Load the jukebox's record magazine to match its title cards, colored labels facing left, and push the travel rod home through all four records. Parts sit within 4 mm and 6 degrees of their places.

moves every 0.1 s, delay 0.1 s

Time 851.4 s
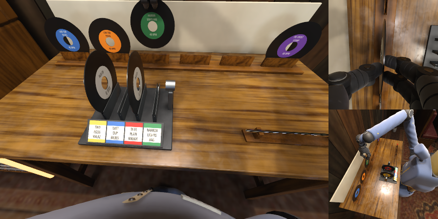C550 R489524392500600500494500400000t500489676i515508678m485508678e560431297 E508550

hold
R500499498499501500500
R501498495499504500500
R503496492499508500500
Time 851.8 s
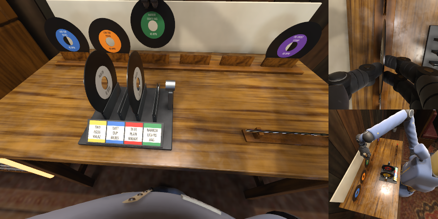C550 R489523391500600500492500400000t500489676i515508678m485508678e560431297 E508550

R505495490499511500500
R507494487498514501500
R508495485498516501500
R508495484498518500500
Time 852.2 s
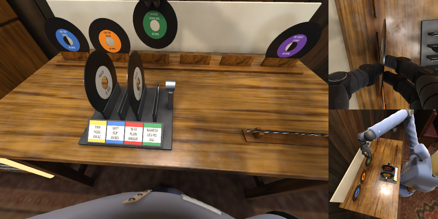C550 R492522386499600498473497404000t500489676i515508678m485508678e567431297 E508550

R506495484498518500500
R505495484498518500500e516501499
R505496484498517500500
R504497485499518500500
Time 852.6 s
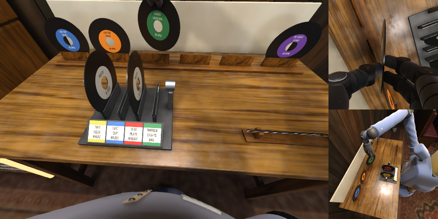C550 R495520381498600496452496413000t500489676i515508678m485508678e573431296 E508550

R503498486500518500500
R503498487499518500500
R503498488499517500500
R502498488499517500500
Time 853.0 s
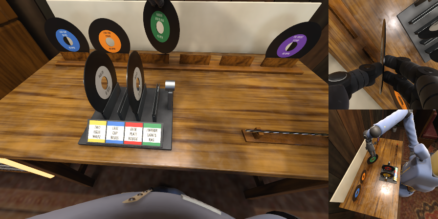C550 R497520375496600497429495430000t500489676i515508678m485508678e582433297 E508550

R502498489500518500500
R502498489500518500500e512503500
R502498488500518500500e509499494
R500498486499518499500e506496490
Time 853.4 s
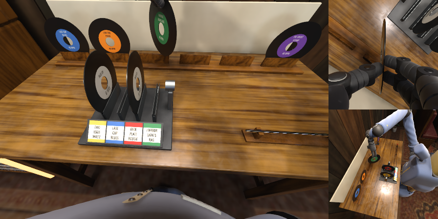C550 R498519371495600498415495448000t500489676i515508678m485508678e587434297 E508550

R500498485499518500500
R500499483500517500500
R500499481500517500500e516504499
R498499474500518500500
